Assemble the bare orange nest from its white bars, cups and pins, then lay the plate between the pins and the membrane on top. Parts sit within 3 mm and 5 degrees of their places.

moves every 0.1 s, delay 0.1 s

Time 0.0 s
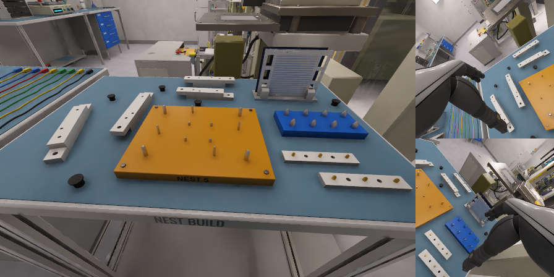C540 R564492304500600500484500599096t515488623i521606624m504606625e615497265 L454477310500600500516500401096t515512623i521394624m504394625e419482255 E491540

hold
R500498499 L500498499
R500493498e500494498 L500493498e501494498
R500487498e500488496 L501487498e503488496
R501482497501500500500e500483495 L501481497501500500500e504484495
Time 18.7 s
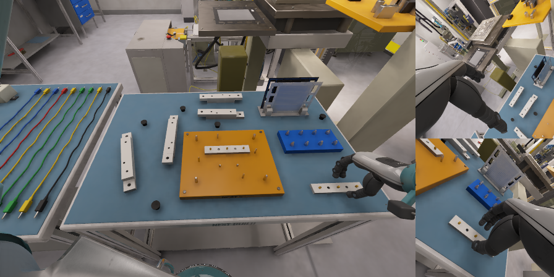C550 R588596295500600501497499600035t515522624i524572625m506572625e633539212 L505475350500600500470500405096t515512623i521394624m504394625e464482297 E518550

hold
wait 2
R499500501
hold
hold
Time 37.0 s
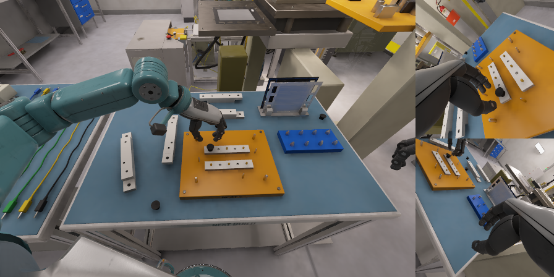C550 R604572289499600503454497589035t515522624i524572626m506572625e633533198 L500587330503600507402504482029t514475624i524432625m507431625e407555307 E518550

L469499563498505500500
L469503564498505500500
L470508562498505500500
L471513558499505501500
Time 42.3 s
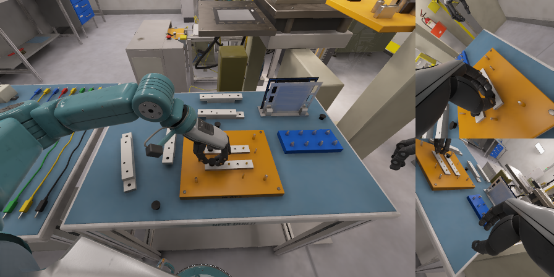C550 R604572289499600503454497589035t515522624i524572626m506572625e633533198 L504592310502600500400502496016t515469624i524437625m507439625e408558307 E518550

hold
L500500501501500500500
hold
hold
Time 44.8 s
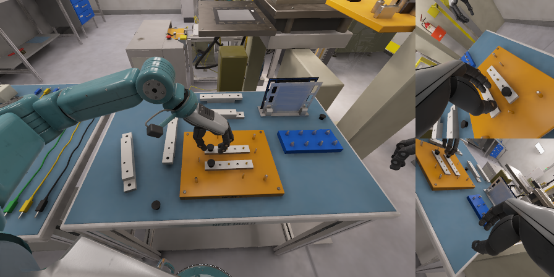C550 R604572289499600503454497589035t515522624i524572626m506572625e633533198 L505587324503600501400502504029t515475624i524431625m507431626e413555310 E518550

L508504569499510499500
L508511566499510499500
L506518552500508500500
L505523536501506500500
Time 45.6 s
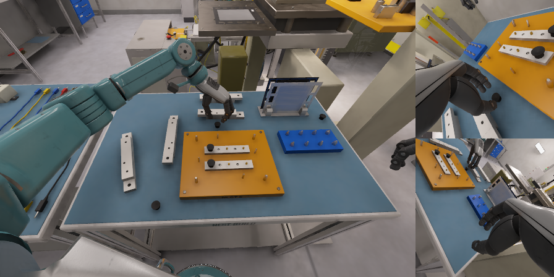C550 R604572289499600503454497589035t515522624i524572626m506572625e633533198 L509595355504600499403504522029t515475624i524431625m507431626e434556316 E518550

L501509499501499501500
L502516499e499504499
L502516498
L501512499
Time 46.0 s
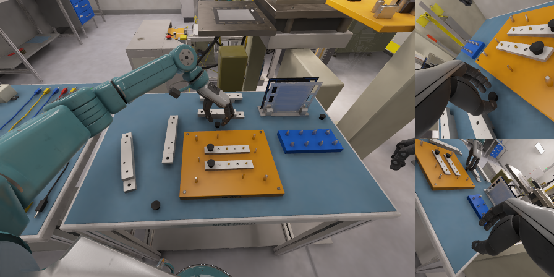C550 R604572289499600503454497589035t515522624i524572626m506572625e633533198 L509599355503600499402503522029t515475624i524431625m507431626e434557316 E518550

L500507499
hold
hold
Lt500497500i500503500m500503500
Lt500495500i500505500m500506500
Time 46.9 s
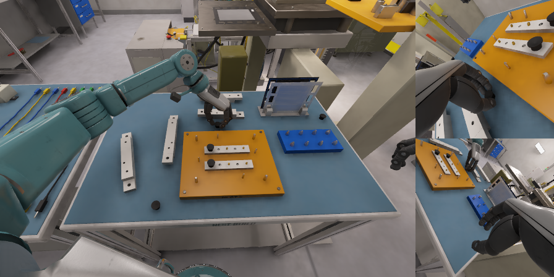C550 R604572289499600503454497589035t515522624i524572626m506572625e633533198 L510601355503600500402503522017t515470625i524438626m507437626e434558315 E518550

Lt500498499i499501499m499502499
Lt500494498i499501499m499503498
L500500500m500502499
L501497499
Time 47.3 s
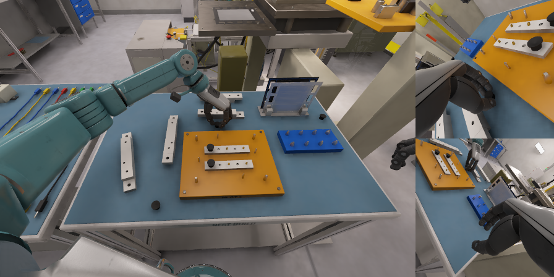C550 R604572289499600503454497589035t515522624i524572626m506572625e633533198 L510601355503600500402503522015t515469624i524439625m506439625e434558315 E518550

L501493499t500495499
L500488500
L499486501
L500491500
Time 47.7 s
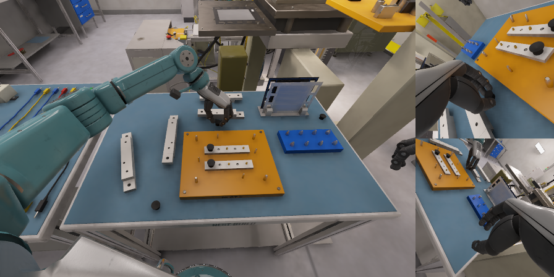C550 R604572289499600503454497589035t515522624i524572626m506572625e633533198 L510598355503600500402503522015t515469624i524439625m507438626e433557316 E518550

L500497500
hold
hold
L505493492500499500500
L511487482500498500500
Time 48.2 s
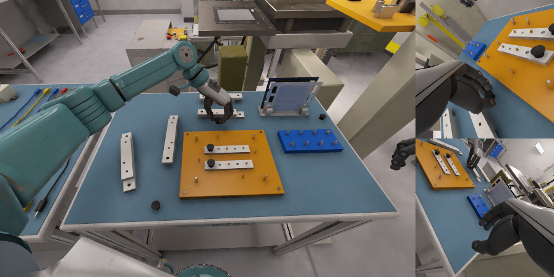C550 R604572289499600503454497589035t515522624i524572626m506572625e633533198 L510596355503600500402503522015t515469624i524439625m507438626e433556316 E518550

L519484467501497500500
L525486455501497499500
L529490450500497499500e499500500
L529494452500497499500i500502499m500503499
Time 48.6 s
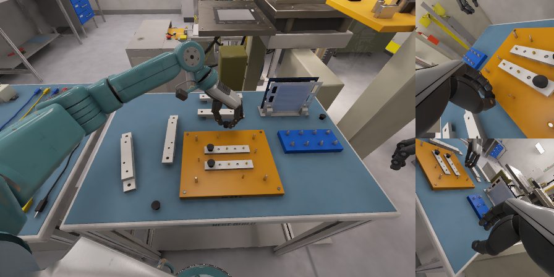C550 R604572289499600503454497589035t515522624i524572626m506572625e633533198 L519590339504600501402503517015t515469624i524439625m507438626e431556316 E518550

L523503463500497499500
L514511476
L506510489
hold
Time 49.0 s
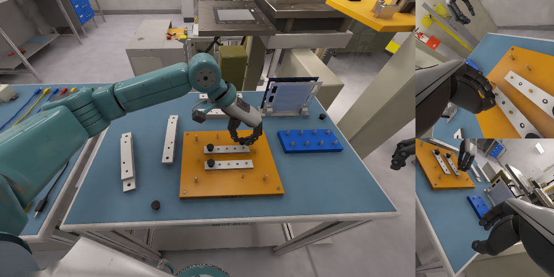C550 R604572289499600503454497589035t515522624i524572626m506572625e633533198 L527591326504600502401504514015t515469624i524439625m507438625e433557315 E518550

hold
hold
L501500499502500499500
L502501498503500499500
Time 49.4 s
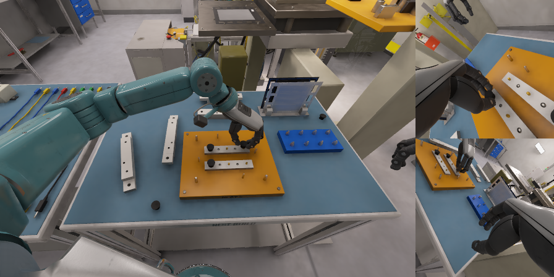C550 R604572289499600503454497589035t515522624i524572626m506572625e633533198 L528592325505600502401504514015t515469624i524439625m507439625e433558315 E518550

L501501498502500500500
hold
hold
L500502500
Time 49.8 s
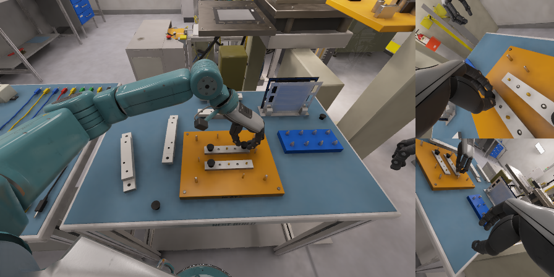C550 R604572289499600503454497589035t515522624i524572626m506572625e633533198 L528592324505600504401504514015t515469624i524439625m507439625e433558315 E518550

L500503500501500500500
L500505500
L500505500
L500504500
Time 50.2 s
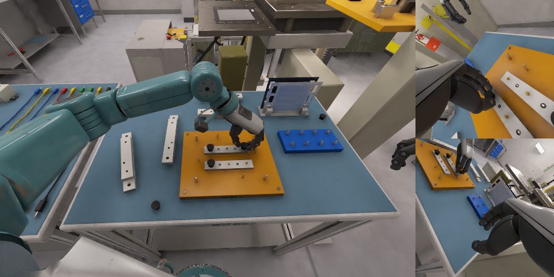C550 R604572289499600503454497589035t515522624i524572626m506572625e633533198 L528594324505600505401504514015t515469624i524439625m507439625e433559315 E518550

L501502500
L501502500
hold
hold
hold
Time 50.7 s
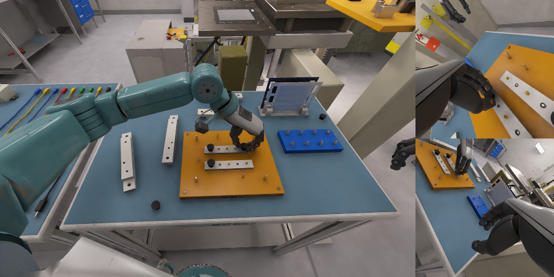C550 R604572289499600503454497589035t515522624i524572626m506572625e633533198 L528594325505600505401504514015t515469624i524439625m507439625e433559315 E518550

R501503514500505500500t500501500i500498500 L500500500t500497500i500501500m500501500
R502506530500511500500t500505499i499496499m500498499 Lt501500500i500500501m500501500
R502509546500514500500t500502500i500497500m500498500e502501539 Lt500501500i500499500m500499500
R502511555500515500500t500502500i500499500m500499500 Lt500502500i500498500m500498500
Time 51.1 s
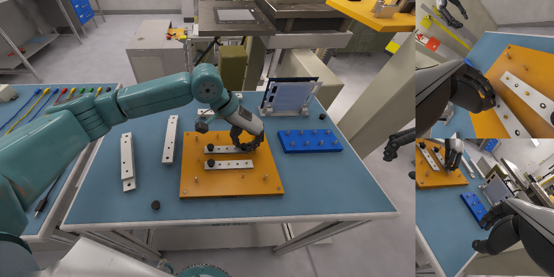C550 R605574300499600503466497594030t515525624i524569625m506571625e634533208 L528594324505600505401504514017t515470625i524439626m507438626e433559315 E518550

R503512561500515500500t500505500i500498500m500498500 L500500500t500502500i500497500m500497500
R503514563501514500500t500499500i500499500m500500501 L500499500t500503500i500497500m500497500
R503515563501514499500t500503500i500498500m500498500 L500495499t500504500i500495500m500494500
R503514562501514499500t500498500i500501500m500499500e480503556 L498490499500499500500
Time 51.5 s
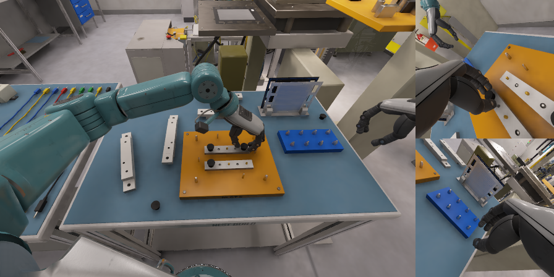C550 R606579323499600503484497599028t515526624i524568625m506570625e631535226 L528594324505600505401504514023t515473625i524436625m507435626e433559315 E518550

R502515561501514499500e475503554 L485480502499495500500m500497500
R502515560501515499500e470505553 L470472506499490500500i499498500
R502517558501515499500e464507552 L453473509499487500500
R504518556501515499500e457508551 L441479511498487500500
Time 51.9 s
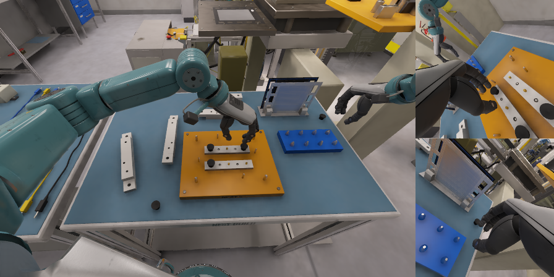C550 R607585349500600502505498600029t515525624i524569625m506569625e621537249 L519585326504600505400504504029t515475625i524432625m507431626e427555315 E518550

R503521542501513499500e461509539 L435483511498487500500
R502522527502510499500 L433485510498486500500
R502515513502506499500 L433486511498486501500
L432487513498486501500
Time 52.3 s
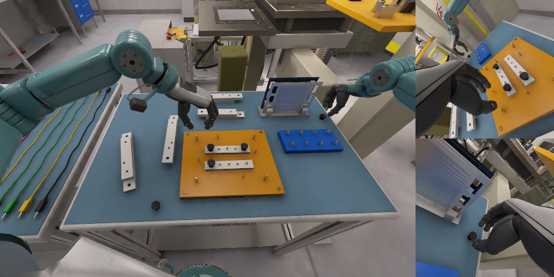C550 R608594365500600503521497598029t515525624i524569625m506569625e605541266 L491577330504600504401505484029t515475625i524431625m507431626e403549306 E518550

L431489514498486500500
L431491514499486500500
L441493512499486500500
L455495508498487500500
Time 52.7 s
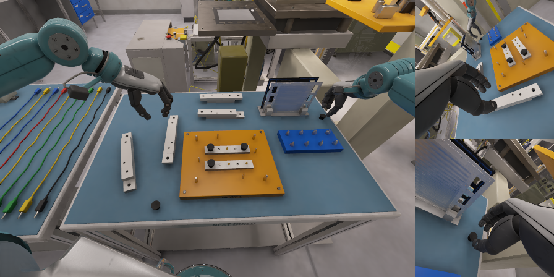C550 R608594365501600504522496597029t515525624i524569625m506569625e604541267 L460573337504600503408504461029t515475625i524431625m507431626e380539285 E518550

L475497504499492501500
L491499502
hold
hold
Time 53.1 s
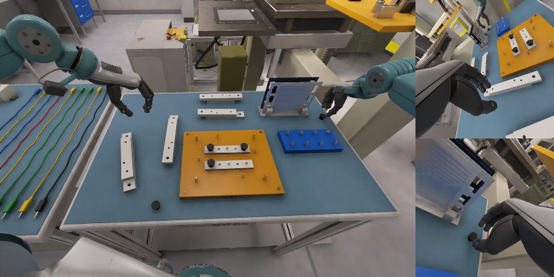C550 R608594365501600504522496597029t515525624i524569625m506569625e604541267 L453572338503600502411503454029t515475625i524431625m507431626e377536280 E518550

R499508500
R498516500
R498518500499500500500
R499514500
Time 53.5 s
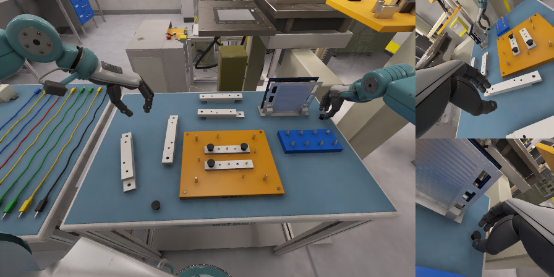C550 R607600365501600503522497597029t515525624i524569625m506569625e603544268 L453572338503600502411503454029t515475625i524431625m507431626e377536280 E518550

R500507500
hold
hold
R501501500
R501502499
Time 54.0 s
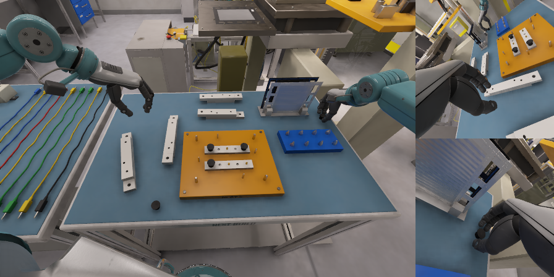C550 R608601365501600503522497597029t515525624i524569625m506569625e602545268 L453572338503600502411503454029t515475625i524431625m507431626e377536280 E518550

R501502499
hold
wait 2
R499499501
R498498501
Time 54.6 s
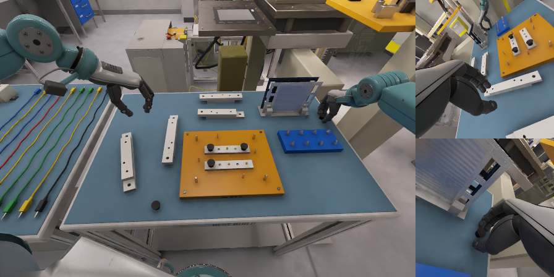C550 R608602365501600503522497597029t515525624i524569625m506569625e602545268 L453572338503600502411503454029t515475625i524431625m507431626e377536281 E518550

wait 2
R500500500
hold
Rt500502500i500497500m500497500
Rt500504500i500495500m500495500
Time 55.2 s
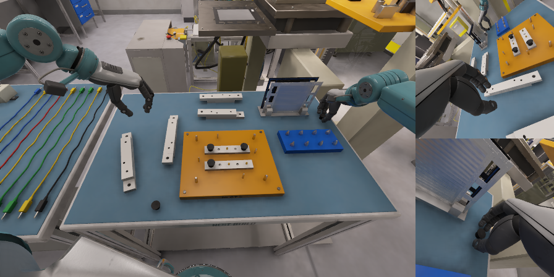C550 R607601365501600503522497597028t515525624i524568625m506568625e602545268 L453572338503600502411503454029t515475625i524431625m507431626e377536281 E518550

Ri500495500m500495500
Rt500504500i500495500m500495500
Rt500503500i500495500m500495500
Rt500503500i500495500m500495500
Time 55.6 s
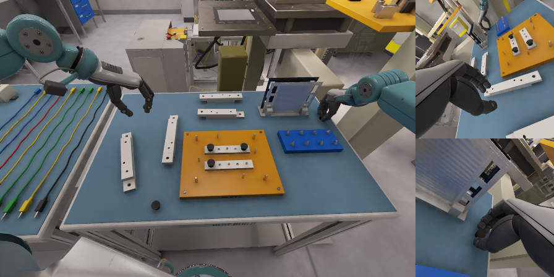C550 R607601365501600503522497597018t515529624i524562625m506563625e602545268 L453572338503600502411503454029t515475625i524431625m507431626e377536281 E518550

Rt500499500i500495500m500500499
Rt500502499i500499499m500499499
R500499500t500505499i499499499m500498499
R500497499
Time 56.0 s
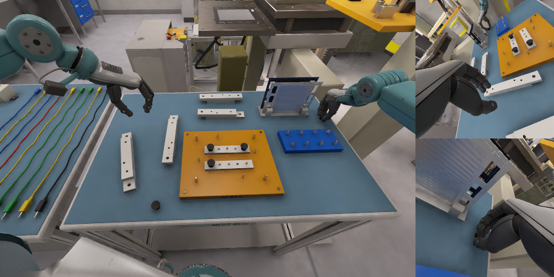C550 R607601365501600503522497597016t515529624i524560625m506561625e602545268 L453572338503600502411503454029t515475625i524431625m507431626e377536281 E518550

R500493499
R500488500
R501485500
R501490500
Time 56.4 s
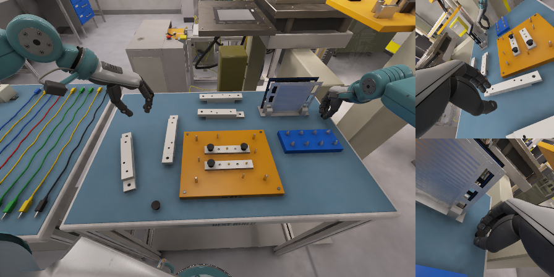C550 R607597365501600503522497597016t515530624i523560625m506561625e603543267 L453572338503600502411503454029t515475625i524431625m507431626e377536280 E518550

hold
R500500500
hold
R498498499500499500500
R489491492500494501500
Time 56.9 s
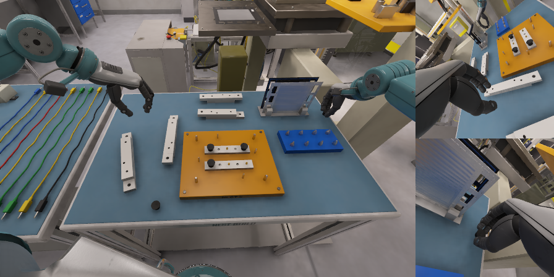C550 R607596365501600503522497598016t515530624i523560625m506561625e604542267 L453572338503600502411503454029t515475625i524431625m507431626e377536281 E518550

R477482484499488501500
R463479476498485500500e521487483
R451480469498483500500e520486482
R445482463498482501500m500497499
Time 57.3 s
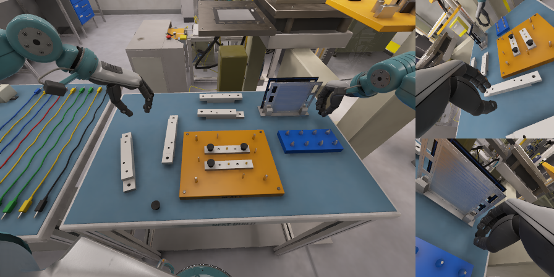C550 R592588355501600502501498600016t515530624i523560625m506561625e612538260 L453572338503600502411503454029t515475625i524431625m507431626e377536280 E518550

R444483461497482501500
R443486460497483500500
R442489461497483500500
R443492461497483500500e501493499
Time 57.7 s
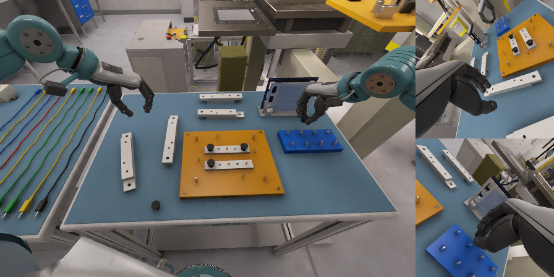C550 R572582341501600499479501598016t515530624i523560625m506561625e616536256 L453572338503600502411503454029t515475625i524431625m507431626e377536280 E518550

R443495461498483500500e498493503
R443498461498483500500e494497507
R443502462497482500500e489500512
R444508463497481500500e486502515
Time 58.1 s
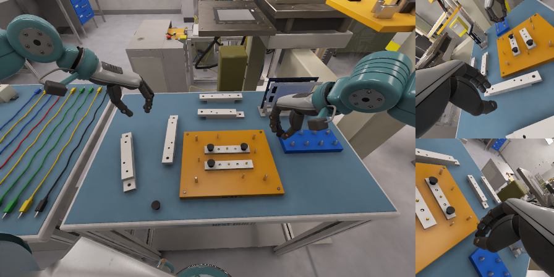C550 R548581324502600497456503590016t515530624i523560625m506561625e615534257 L453572338503600502411503454029t515475625i524431625m507431626e377536281 E518550

R448515465497481500500
R463522475498485500500
R480527487499489500500
R492519495499494500500
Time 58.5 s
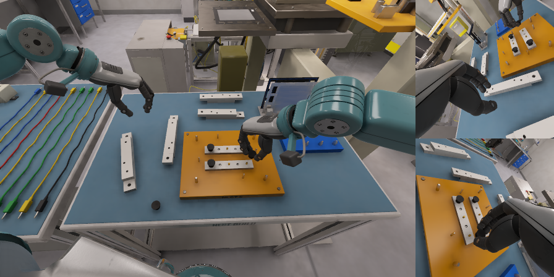C550 R528589311504600495434506575016t515530624i523560625m506561625e609539264 L453572338503600502411503454029t515475625i524431625m507431626e377536281 E518550

R498507499
hold
hold
R501502502499500500500
R501504503498500499500
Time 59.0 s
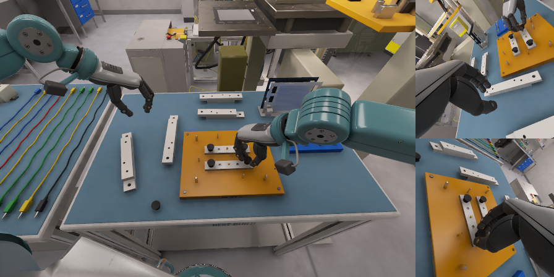C550 R528591311504600494433507574016t515530624i523560625m506561625e608540264 L453572338503600502411503454029t515475625i524431625m507431626e377536281 E518550

hold
R500501501
hold
hold
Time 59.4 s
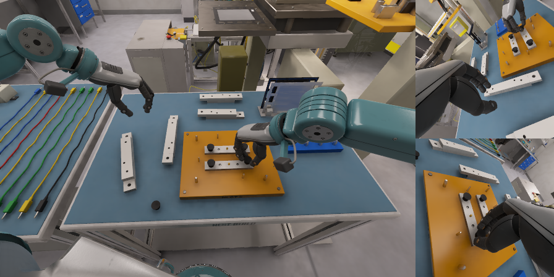C550 R528592311505600493433509574016t515530624i523560625m506561625e607540265 L453572338503600502411503454029t515475625i524431625m507431626e377536281 E518550

R500502500500500499500
R500504500
R500505500
R500505500
R499504500
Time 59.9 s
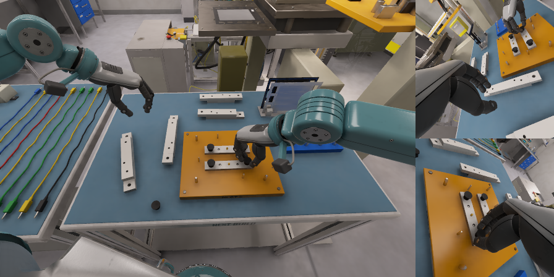C550 R528594311506600493433509574016t515530624i523560625m506561625e607540265 L453572338503600502411503454029t515475625i524431625m507431626e377536281 E518550

hold
R500502500
hold
hold
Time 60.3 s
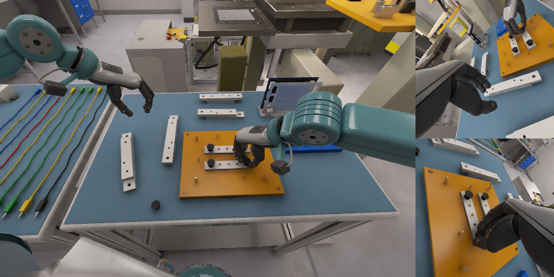C550 R528595311506600493433509574016t515530624i523560625m506560625e607541265 L453572338503600502411503454029t515475625i524431625m507431626e377536281 E518550

hold
R500500500t500503499i500499500 L492510488499503500500t500502500i500498500m499498500
R500499500t500501500i500499500m500499500 L484521475499505500500t500505500i500495500m499495500
Rt500499500i500501500m500501500 L477532465500507501500
